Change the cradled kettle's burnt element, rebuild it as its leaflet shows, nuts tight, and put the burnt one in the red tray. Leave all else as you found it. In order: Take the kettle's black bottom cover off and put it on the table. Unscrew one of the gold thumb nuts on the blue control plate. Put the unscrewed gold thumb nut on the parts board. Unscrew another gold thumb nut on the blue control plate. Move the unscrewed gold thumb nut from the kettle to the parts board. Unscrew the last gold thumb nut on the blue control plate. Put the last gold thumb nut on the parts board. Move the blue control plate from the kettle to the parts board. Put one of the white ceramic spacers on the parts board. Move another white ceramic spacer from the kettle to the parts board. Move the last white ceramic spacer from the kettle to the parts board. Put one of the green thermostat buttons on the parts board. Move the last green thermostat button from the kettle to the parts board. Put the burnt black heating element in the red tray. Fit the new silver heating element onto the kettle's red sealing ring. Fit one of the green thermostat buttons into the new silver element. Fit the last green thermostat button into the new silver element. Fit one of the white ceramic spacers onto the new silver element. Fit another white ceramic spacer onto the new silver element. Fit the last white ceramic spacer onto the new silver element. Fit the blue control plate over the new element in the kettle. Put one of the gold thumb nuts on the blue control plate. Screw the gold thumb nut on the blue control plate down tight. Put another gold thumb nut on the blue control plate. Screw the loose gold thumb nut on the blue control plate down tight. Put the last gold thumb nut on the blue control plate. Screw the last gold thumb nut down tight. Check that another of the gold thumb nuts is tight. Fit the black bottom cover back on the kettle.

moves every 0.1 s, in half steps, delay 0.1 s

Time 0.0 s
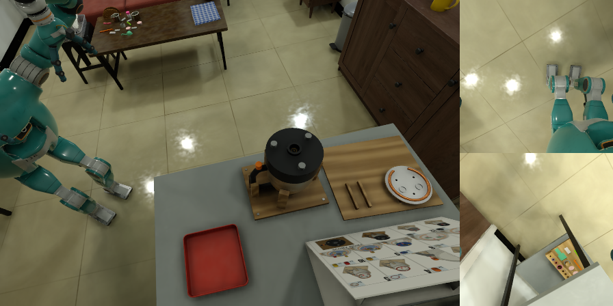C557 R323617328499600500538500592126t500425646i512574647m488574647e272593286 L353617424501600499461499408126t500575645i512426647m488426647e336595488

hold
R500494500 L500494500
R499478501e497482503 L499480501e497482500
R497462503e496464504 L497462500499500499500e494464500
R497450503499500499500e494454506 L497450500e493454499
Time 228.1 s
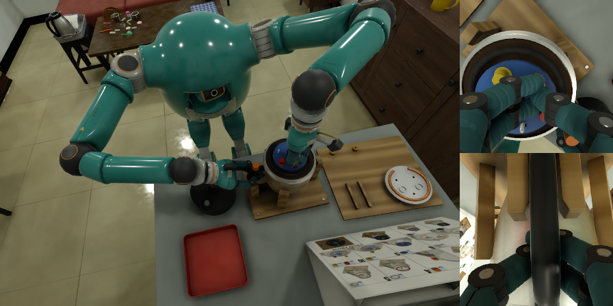C557 R502665331582554516481500598000t500513638i512499642m488496641e380630333 L526635328500600499430500429000t500504644i512498645m488497645e571585388

L500500500501618501500
Rt500518484 L499500499500618503500e504514496
Rm500483489 L499500499500618503500
L499500499500620500500
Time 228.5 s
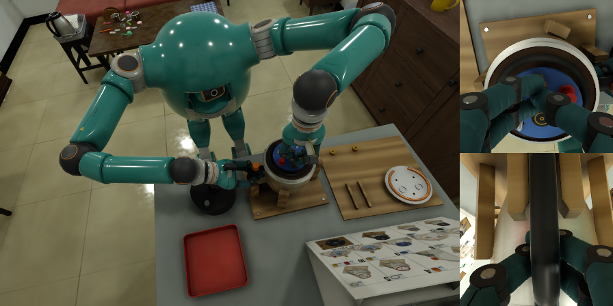C557 R501665331582554516481500598000t500513638i512499642m488497642e380630333 L526635328499600500400499509000t500504644i512498645m488497645e572588387

L499500499500618500500e501510496
L497500500500620500500
L497498500500618500500
L500500500501618501500e501510496
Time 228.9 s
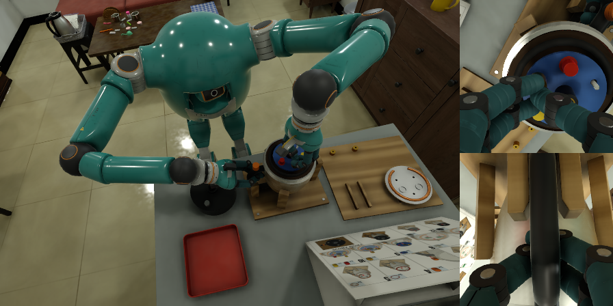C557 R501665331582554516481500598000t500513638i512499642m488496642e380630333 L526635328500600500454500589000t500504644i512498645m488497645e572591385

L500502500501618501500
L499502499501614501500
L499506499500596500500
Rt500519483 L499508499500580500500
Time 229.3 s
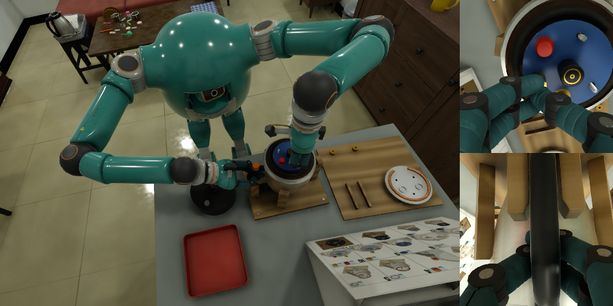C557 R502665331582554516481500598000t500513638i512499642m488496642e380630333 L526636328500600500526500597000t500504644i512498645m488497645e573593384

L500510500500570500500e504528490
Rt500518484 L500514500500544500500e506530492
L500516500500508500500e504514499
L497514500500452500500e501494504
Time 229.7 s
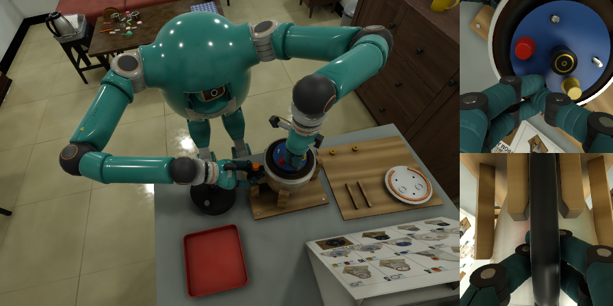C557 R501665331582554516481500598000t500513638i512499642m488496641e380630333 L527638328500600500561500579000t500503644i512498645m488497645e574599383

L497516500500404500500e499486504
L497516500501384499500
L496516499501380499500
L497516497501380499500
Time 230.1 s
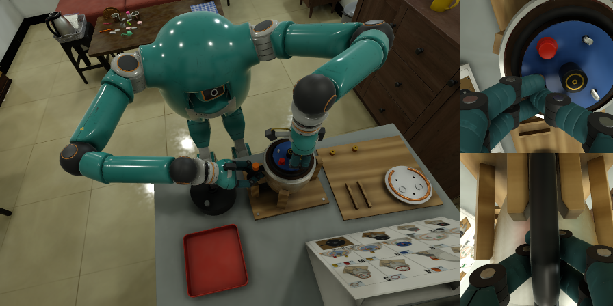C557 R501665331582554516481500598000t500513638i512499642m488496641e380630333 L527638328500600500488500599000t500503643i512498645m488497645e574596384

L497516497500378500500e499488504
L497516497499378499500
Rt500519483 L497516497500378497500
L497516494501378499500
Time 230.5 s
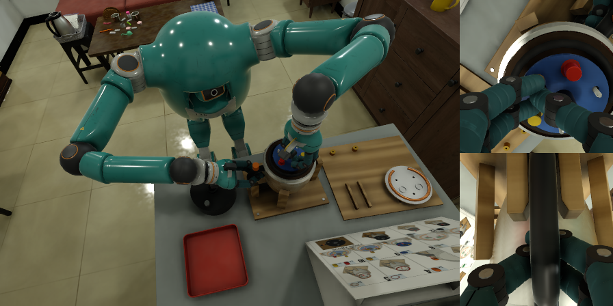C557 R501665331582554516481500598000t500513638i512499642m488496641e380630333 L526638329500600499422500562000t500503643i512498645m488497645e574594385

L500516494500380500500e496488501
Rt500518484 L500516494499380499500
L500516494500378497500
L500516494501378499500
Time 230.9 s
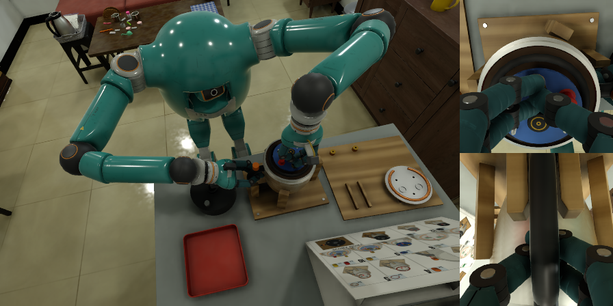C557 R501665331582554516481500598000t500513638i512499642m488496641e380630333 L526638329500600499405500468000t500503643i512498645m488497645e573591386

L503516494501378499500e496490501
L504516496501378499500e496486504
L504516496500378497500e496486504
L503516497500378497500e497490503
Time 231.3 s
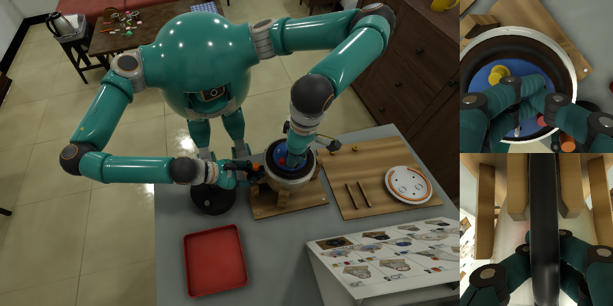C557 R501665331582554516481500598000t500513638i512499642m488496641e380630333 L526638328500600499465499406000t500502643i512498645m488497645e572587387

L504516499501378499500e499496501
L504516499501378499500
Rt500519483 L504516499503378497500
Rm500484490 L503516500503378497500
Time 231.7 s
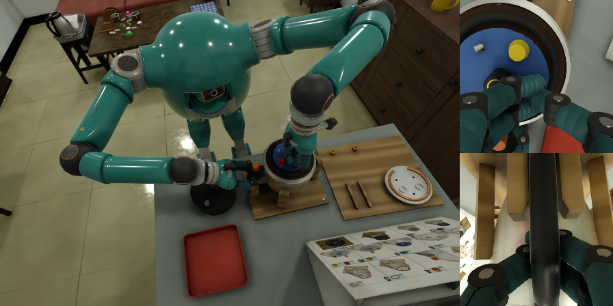C557 R501665331582554516481500598000t500513638i512499642m488496641e380630333 L526638328500600499550499414000t500502643i512498645m488497645e571586388

L503516500501378499500
Rt500518484 L501516501503378500500e496488504
L501516501503378500500e494484506
L500516503501380499500
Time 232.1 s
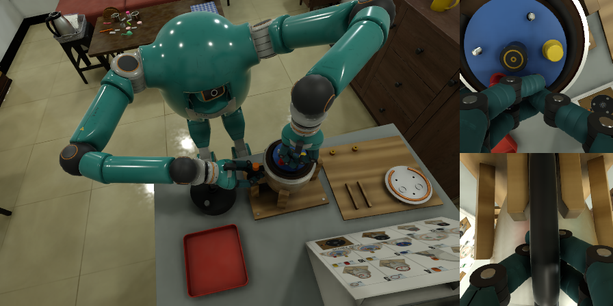C557 R501665331582554516481500598000t500513638i512499642m488496641e380630333 L526638328500600499597500475000t500503643i512499644m488497645e570583388

L500516503501386499500
L500516503503416500500
L499516501503450500500
L499516501503468500500
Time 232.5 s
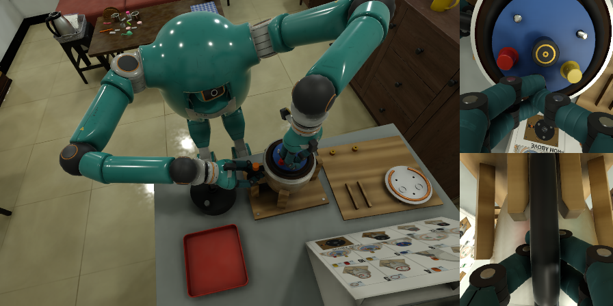C557 R501665331582554516481500598000t500513638i512499642m488496641e380630333 L527638328500600500590500543000t500503643i512499644m488497645e569581389

L499516501500472500500
L497516503500472500500e496488504
Rt500519483 L497516503503472500500e493486504
L496516501503472500500e493490501
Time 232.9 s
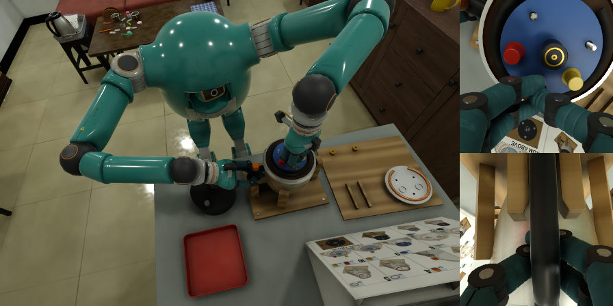C557 R502665331582554516481500598000t500513638i512499642m488496641e380630333 L527638328500600500578500562000t500503643i512499644m488497645e568578390

L496518501503472500500e484478504
Rt500518484 L496514501501474499500e467452512
L496502501500482500500e476462512
L497490500
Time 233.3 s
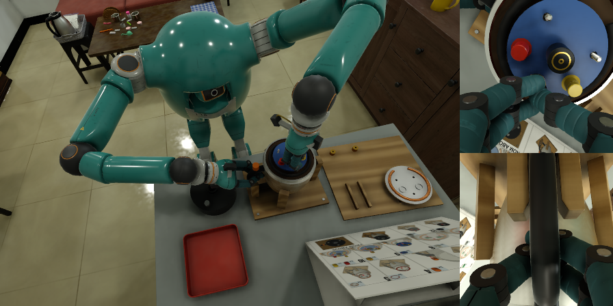C557 R501665331582554516481500598000t500513638i512499642m488496641e380630333 L527638328500600500568500573000t500503643i512499645m488497645e564573391

L499488501
hold
hold
L499500499
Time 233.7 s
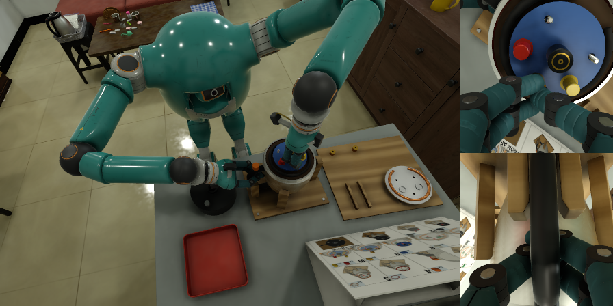C557 R501665331582554516481500598000t500513638i512499642m488496641e380630333 L526636328500600500567500575000t500503644i512498645m488497645e563571393

Rt500518483 L499500499500508500500
L497496500500550500500
L497494500500594500500e518528490
L499496499500614500500
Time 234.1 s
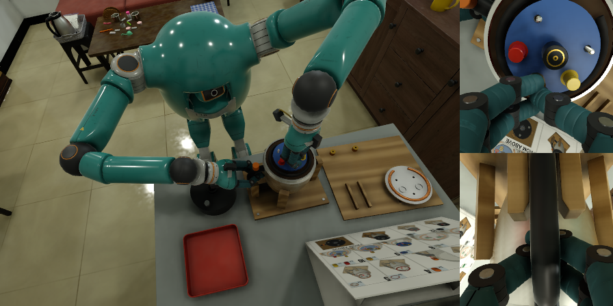C557 R501665331582554516481500598000t500513637i512499642m488496641e380630333 L526635328500600500589500546000t500503644i512498645m488497645e565573392

Rt500518484 L501500499500616500500
Rt500518485 L499500499500618500500
L499500499501618501500
L499500499501618501500
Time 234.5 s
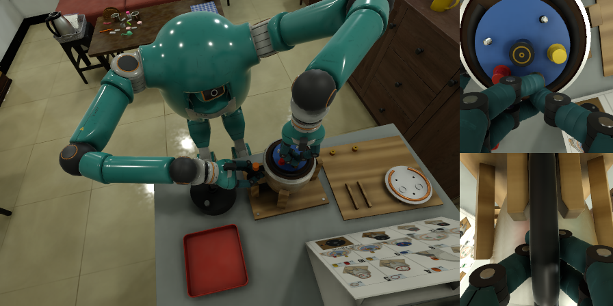C557 R501665331582554516481500598000t500513638i512499642m488496641e380630333 L526635328500600500596500471000t500503644i512498645m488497645e568578390

Rt500518484 L500500500499618501500e509514497
L500502500499620501500
L497500500500620500500
L497502500500618500500e503512494
